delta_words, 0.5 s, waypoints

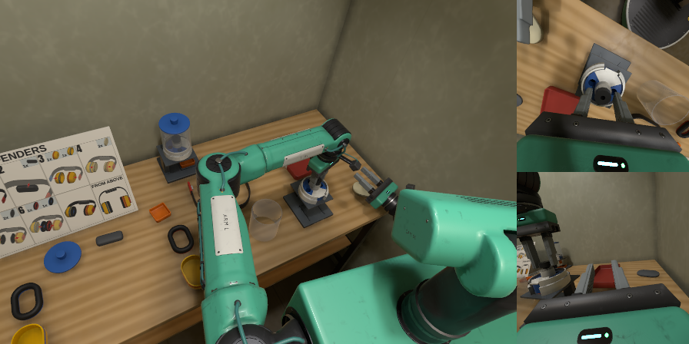R 451 853 725, -68 -18 71, 72 0 70, 33. L 283 835 669, 0 100 0, -72 0 -69, 40. Base. Camera 995, 8 77 63, 99 -10 0

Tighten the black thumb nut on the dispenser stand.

R right 0 tipaway 0 L right 0 ccw 57 B500500500
